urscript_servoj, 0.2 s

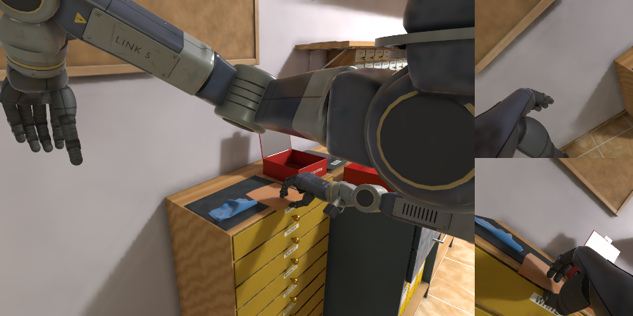R joints 33 -23 -32 106 9 -7 -21, 491 -154 9, 68 -1 -73, 73 -1 68, 20, tips 15 30 124, 23 65 125, 6 66 125, -10 40 66, -21 39 60. L joints -12 90 60 86 -51 -104 -59, 540 370 285, 0 0 -100, -100 0 0, 96, tips 15 12 123, 21 -106 124, 4 -106 125, -13 -107 122, -28 -104 102. Torso joints 597. Camera 52 466 404, 68 -65 -33, -70 -71 -4
servoj([0.5844, -0.3940, -0.5536, 1.8534, 0.1608, -0.1246, -0.3699]) # right
rq_move(201) # right
set_thumb([0.015, 0.030, 0.124]) # right
set_index([0.023, 0.065, 0.125]) # right
set_middle([0.006, 0.066, 0.125]) # right
set_ring([-0.010, 0.040, 0.066]) # right
set_little([-0.021, 0.039, 0.060]) # right
servoj([-0.2112, 1.5756, 1.0470, 1.5018, -0.8985, -1.8238, -1.0325]) # left
rq_move(0) # left
set_thumb([0.015, 0.012, 0.123]) # left
set_index([0.021, -0.106, 0.124]) # left
set_middle([0.004, -0.106, 0.125]) # left
set_ring([-0.013, -0.107, 0.122]) # left
set_little([-0.028, -0.104, 0.102]) # left
set_torso([0.597])

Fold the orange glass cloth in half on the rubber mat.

servoj([0.5858, -0.4003, -0.5546, 1.8678, 0.1580, -0.1334, -0.3705]) # right
rq_move(218) # right
set_thumb([0.015, 0.034, 0.124]) # right
set_index([0.023, 0.061, 0.125]) # right
set_middle([0.006, 0.062, 0.125]) # right
